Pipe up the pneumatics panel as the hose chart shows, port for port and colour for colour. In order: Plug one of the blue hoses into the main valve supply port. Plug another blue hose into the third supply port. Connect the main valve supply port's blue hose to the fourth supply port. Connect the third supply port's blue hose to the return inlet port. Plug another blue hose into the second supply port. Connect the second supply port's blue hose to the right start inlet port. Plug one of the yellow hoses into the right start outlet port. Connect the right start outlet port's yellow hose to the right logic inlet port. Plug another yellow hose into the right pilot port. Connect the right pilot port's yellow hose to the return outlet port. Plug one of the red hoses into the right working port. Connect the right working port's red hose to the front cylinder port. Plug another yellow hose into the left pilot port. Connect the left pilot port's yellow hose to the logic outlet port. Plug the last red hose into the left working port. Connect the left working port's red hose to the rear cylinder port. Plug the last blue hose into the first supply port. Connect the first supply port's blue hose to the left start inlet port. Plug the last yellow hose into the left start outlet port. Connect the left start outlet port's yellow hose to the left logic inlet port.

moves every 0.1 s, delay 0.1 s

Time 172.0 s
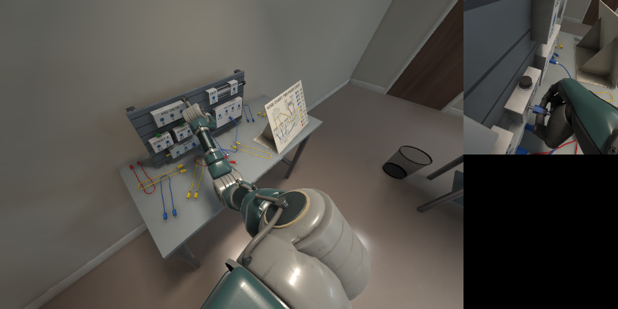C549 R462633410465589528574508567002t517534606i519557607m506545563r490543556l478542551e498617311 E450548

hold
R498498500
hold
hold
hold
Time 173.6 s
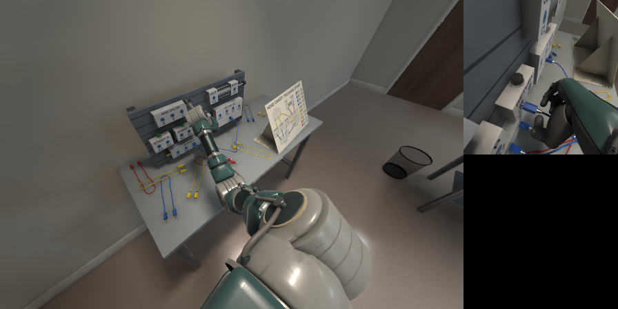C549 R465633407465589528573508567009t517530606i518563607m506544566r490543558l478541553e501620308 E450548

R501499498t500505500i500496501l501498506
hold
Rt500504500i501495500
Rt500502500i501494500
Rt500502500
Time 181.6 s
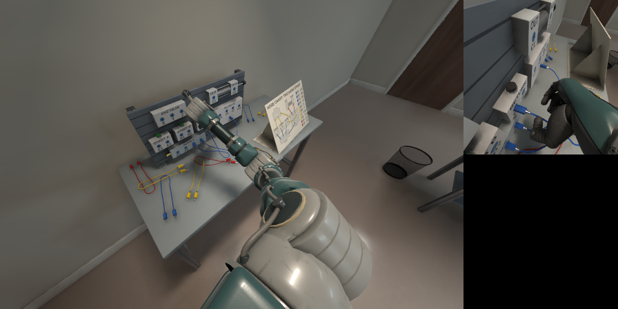C549 R467624404465589528573508567014t518527607i517567608m507544574r490541566l479539560e530605327 E450548

Re519472516
Re516472514
Re514472513
R500498498e512472512
Re509472511
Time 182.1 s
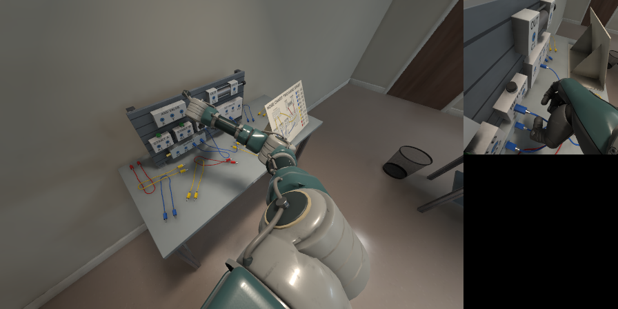C549 R467624404465589528573508568014t518527607i517567608m507544574r490541566l479539560e537594333 E450548

Re507473510
R500499498499500500500e505474509
Re504476507
Re503476506
Re501476506
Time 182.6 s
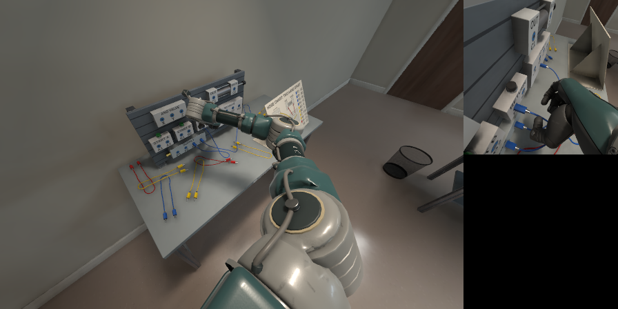C549 R467624404465589527573508567014t518527607i517567608m507544574r490541566l479539560e541580338 E450548

Re501478505
R501499499
hold
hold
R507486491e510491499
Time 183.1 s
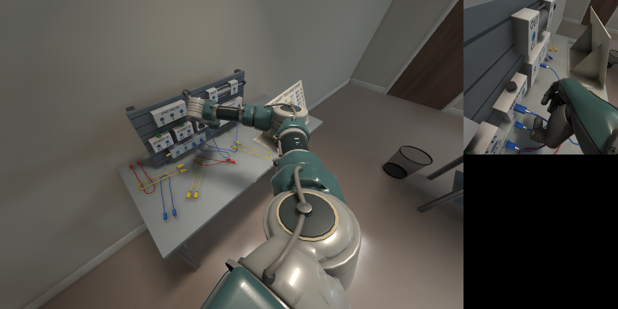C549 R467624404465589527573508568014t518527607i517567608m507544574r490541566l479539560e542571340 E450548

R513472482500499500500
R512462473501494500500
R504461468501487499500
R493462465501480499500
R484464463501475499500
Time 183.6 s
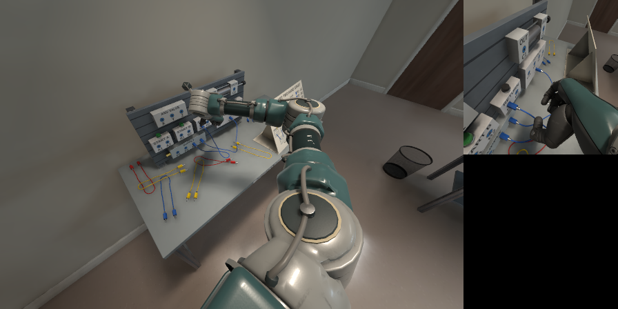C549 R471609393462589524564507576014t518527607i517567608m507544574r490541566l479539560e553564337 E450548

R477464461502470499500
R474462459502467500500
R474461457502466500500
R474461456502465501500
R474461457502466501500
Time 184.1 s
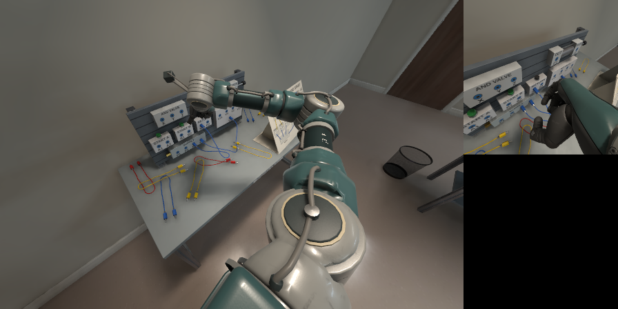C549 R458590371455589503514504599014t518527607i517567608m507544574r490541566l479539560e559560336 E450548

R474463459502467501500
R476467462501470501500e495493503
R479470467501473501500e494491504
R483475472501478502500e492496502
R486480477500482502500e492497504
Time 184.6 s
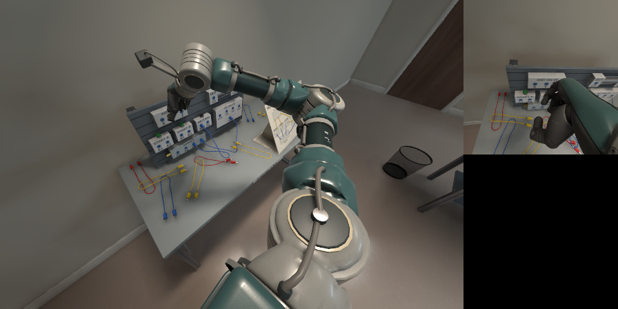C549 R446572351459589482460501592014t518527607i517567608m507544574r490541566l479539560e555557338 E450548

R492488486500490501500e496499501
hold
hold
R501500498500500500500
E502500
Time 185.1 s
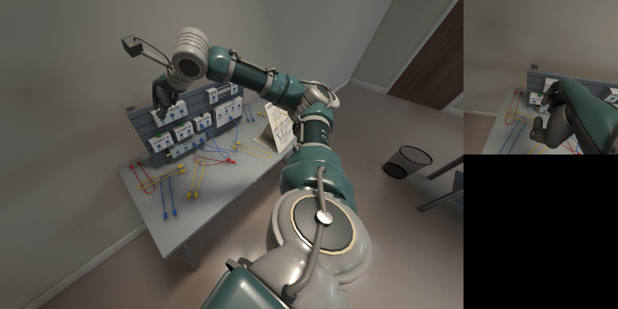C549 R444568347460589477449500586014t518527607i517567608m507544574r490541566l479539560e553556338 E450548

E518500
E547500
E582500
E612500
E629500
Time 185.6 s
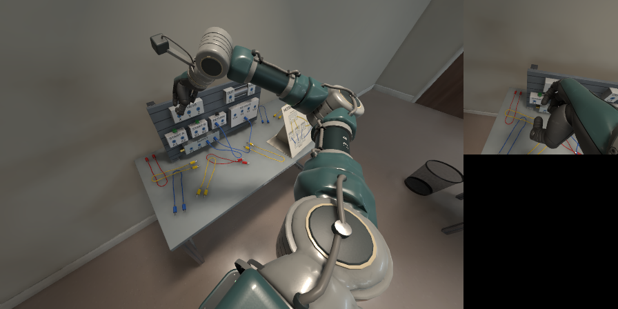C549 R463568354457589483463500593014t518527607i517567608m507544574r490541566l479539560e570556329 E459548

E631500
E617500
E589500
R499499499
hold
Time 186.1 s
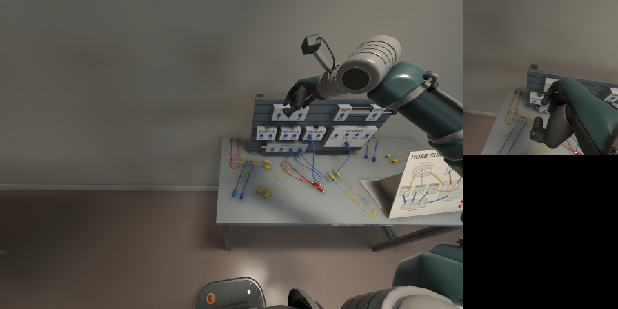C549 R546568351456589512525500597014t518527607i517567608m507544574r490541566l479539560e617556268 E495548

hold
hold
hold
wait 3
B500498500
B500496501
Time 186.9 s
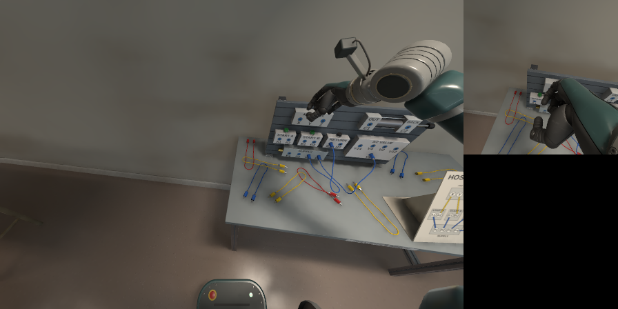C549 R556568347457589515533500594014t518527607i517567608m507544574r490541566l479539560e621556258 E500548

B499493501
B499490501
B499487502
B499485502
B499482503
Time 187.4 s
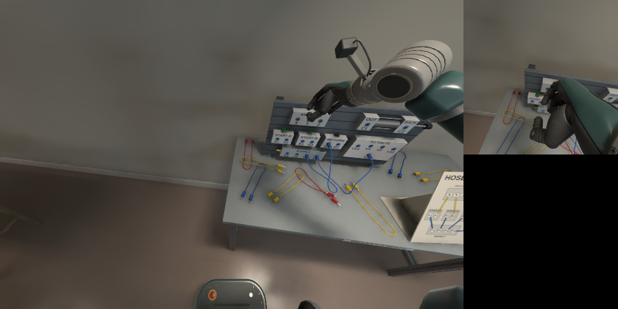C549 R557568347457589515533500594014t518527607i517567608m507544574r490541566l479539560e622556258 E500548

B499480503
B499477503
B499475503
B498472504
B498470505
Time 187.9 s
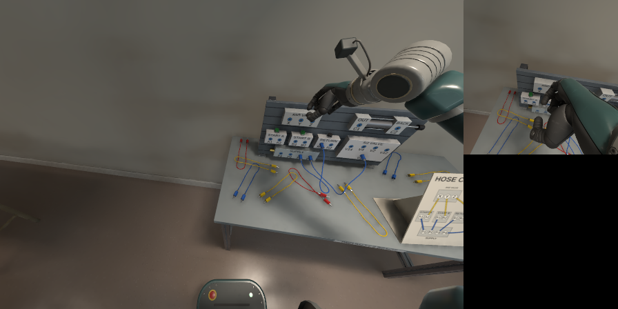C549 R557568347457589515533500594014t518527607i517567608m507544574r490541566l479539560e622556258 E500548

B498468505
B498466505
B498463505
B498461505
B498460505
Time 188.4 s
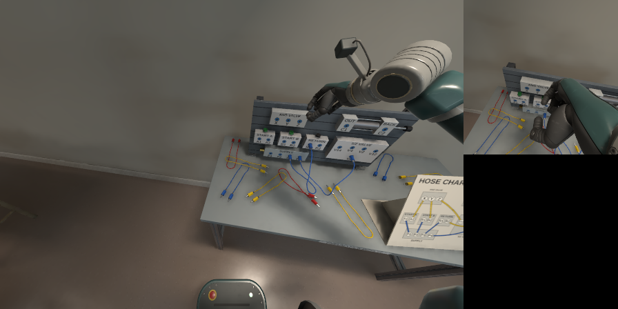C549 R557568347457589515533500594014t518527607i517567608m507544574r490541566l479539560e623556258 E500548

B498458506
B497456507
B497454507
B497453507
B498452506
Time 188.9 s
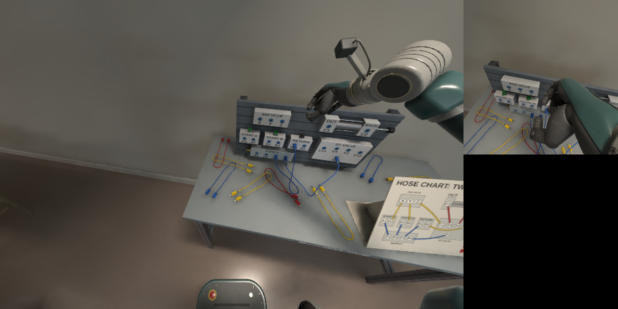C549 R557568347457589515533500594014t518527607i517567608m507544574r490541566l479539560e621556258 E500548

B498450507
B497449507
B497448508
B497448507
B497447508
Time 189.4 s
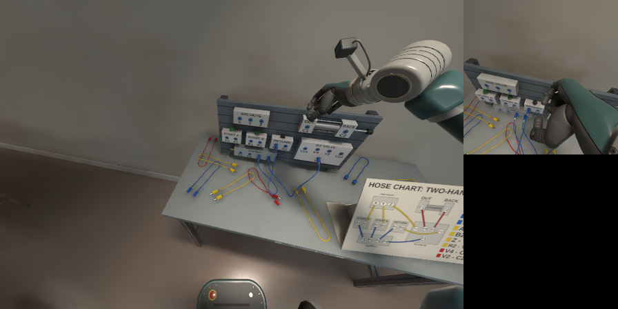C549 R557568347457589515533500594014t518527607i517567608m507544574r490541566l479539560e623556258 E500548

B497446508
B497445508
B497445507
B497445508
B497444508
